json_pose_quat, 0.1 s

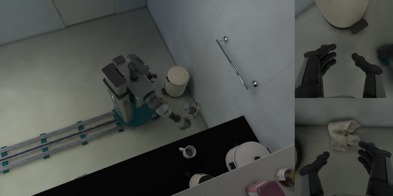R 540 -393 134, 43 -9 -90, -21 -98 0, 75, tips 0 -48 145, 23 46 147, 0 46 147, -23 46 147. L 429 160 174, 37 -33 -87, -81 -57 -13, 40, tips 0 30 145, 23 -28 147, 0 -28 146, -23 -28 146. Base. Camera -379 -698 2329, 25 31 -92, 78 -63 1
{"right": {"position": [0.540, -0.393, 0.134], "rotation": [0.023, 0.969, -0.102, 0.225], "gripper": 0.075, "thumb": [0.000, -0.048, 0.145], "index": [0.023, 0.046, 0.147], "middle": [0.000, 0.046, 0.147], "ring": [-0.023, 0.046, 0.147]}, "left": {"position": [0.429, 0.160, 0.174], "rotation": [0.061, 0.849, -0.460, 0.250], "gripper": 0.040, "thumb": [0.000, 0.030, 0.145], "index": [0.023, -0.028, 0.147], "middle": [0.000, -0.028, 0.146], "ring": [-0.023, -0.028, 0.146]}, "base": [0.000, 0.000, 0.000]}

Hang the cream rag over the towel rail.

{"right": {"position": [0.540, -0.393, 0.132], "gripper": 0.072, "thumb": [0.000, -0.046, 0.145], "index": [0.023, 0.044, 0.147], "middle": [0.000, 0.043, 0.147], "ring": [-0.023, 0.043, 0.147]}, "left": {"index": [0.023, -0.027, 0.146]}}
